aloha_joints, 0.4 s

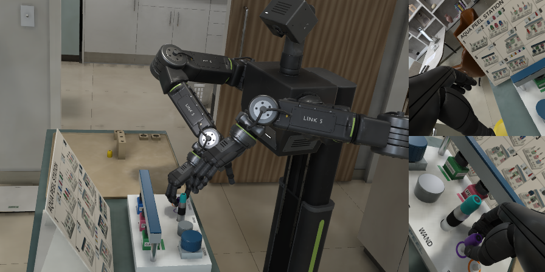R joints 103 0 -122 115 51 -71 122, 408 74 76, 0 -1 -100, 99 13 0, 12, tips 13 27 104, 20 53 105, 5 51 105, -8 36 47, -18 35 43. L joints -3 106 15 123 86 -62 42, 453 344 289, 0 0 -100, -100 0 0, 81, tips 13 10 103, 18 -89 104, 3 -90 105, -11 -90 102, -24 -88 86. Torso joints 783. Base. Camera 941 1240 836, -41 -82 -39, -91 41 11
[-0.045, 1.844, 0.258, 2.155, 1.500, -1.082, 0.731, 1.00, 0.013, 0.010, 0.103, 0.018, -0.089, 0.104, 0.003, -0.090, 0.105, -0.011, -0.090, 0.102, -0.024, -0.088, 0.086, 1.798, 0.006, -2.126, 2.011, 0.891, -1.243, 2.123, 0.15, 0.013, 0.027, 0.104, 0.020, 0.053, 0.105, 0.005, 0.051, 0.105, -0.008, 0.036, 0.047, -0.018, 0.035, 0.043, 0.783, 0.000, 0.000, 0.000]

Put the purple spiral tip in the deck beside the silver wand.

[-0.044, 1.843, 0.258, 2.154, 1.501, -1.082, 0.729, 1.00, 0.013, 0.010, 0.103, 0.018, -0.089, 0.104, 0.003, -0.090, 0.105, -0.011, -0.090, 0.102, -0.024, -0.088, 0.086, 1.790, 0.005, -2.128, 2.007, 0.880, -1.242, 2.127, 0.00, 0.013, 0.032, 0.103, 0.020, 0.049, 0.104, 0.005, 0.049, 0.104, -0.008, 0.036, 0.048, -0.018, 0.034, 0.044, 0.783, 0.000, 0.000, 0.000]
